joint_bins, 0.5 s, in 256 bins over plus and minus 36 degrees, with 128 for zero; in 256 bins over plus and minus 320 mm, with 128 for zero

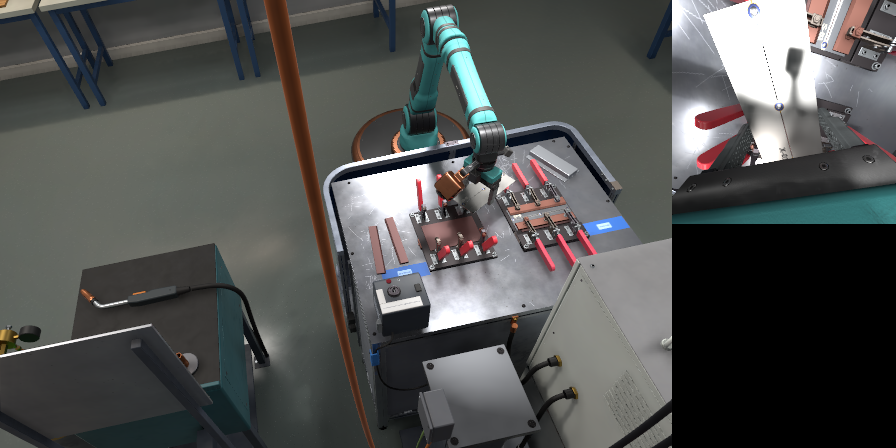R joints 19 15 84 0 81 58, 770 -240 136, 0 0 -100, 97 23 0, 90. Base. Camera 1590 -1020 1340, -60 21 -77, 44 90 -9

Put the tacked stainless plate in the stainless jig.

147 142 109 128 133 177 185 128 128 128
